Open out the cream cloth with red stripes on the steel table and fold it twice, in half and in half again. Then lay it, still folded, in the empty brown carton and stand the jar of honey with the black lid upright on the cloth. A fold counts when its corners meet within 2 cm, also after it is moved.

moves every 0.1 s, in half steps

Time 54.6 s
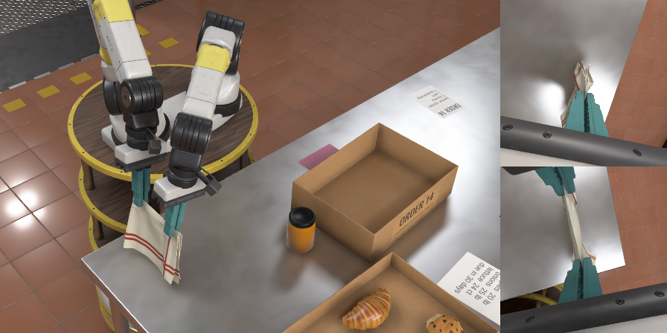C542 R442789538494597476426479436004e415680625 L461789515480598492426479436003e487717608

hold
hold
hold
hold
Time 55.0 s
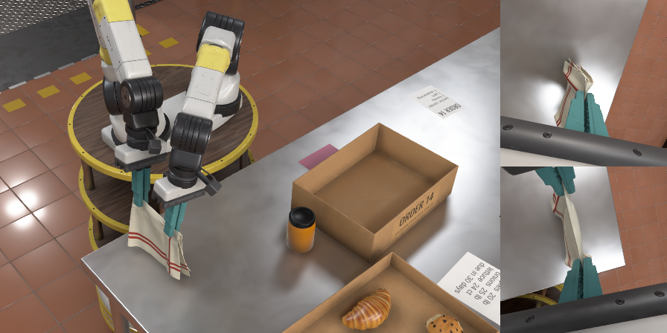C542 R442789538494597476426479436004e415680625 L462789515480598492426479436003e487717608

hold
hold
hold
hold
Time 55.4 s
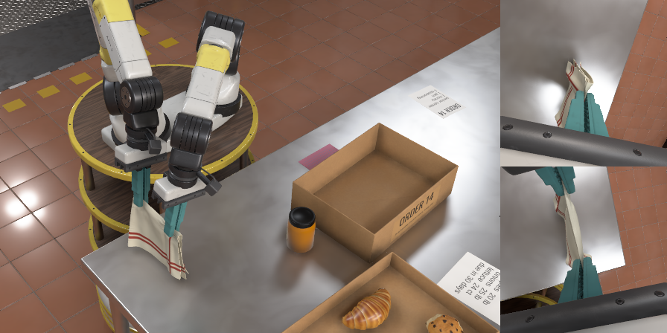C542 R442789538494597476426479436004e415680625 L462789515480598492426479436003e487717608

hold
hold
hold
hold
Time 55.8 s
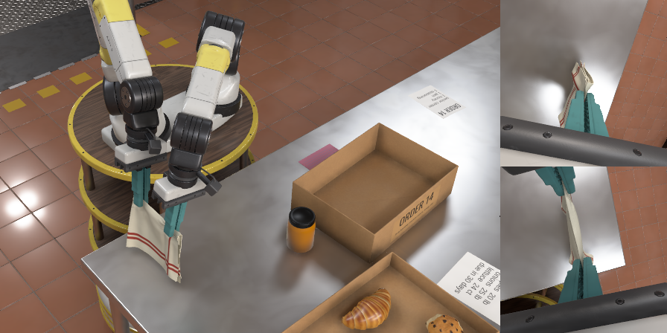C542 R442789538494597476426479436004e415680625 L462789515480598492426479436003e487717608

hold
hold
hold
hold
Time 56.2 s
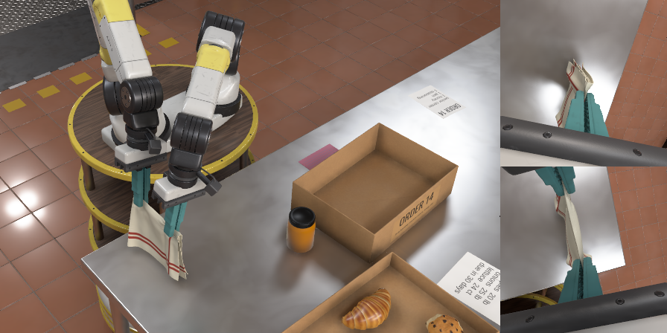C542 R442789538494597476426479436004e415680625 L462789515480598492426479436003e487717608

hold
hold
hold
hold
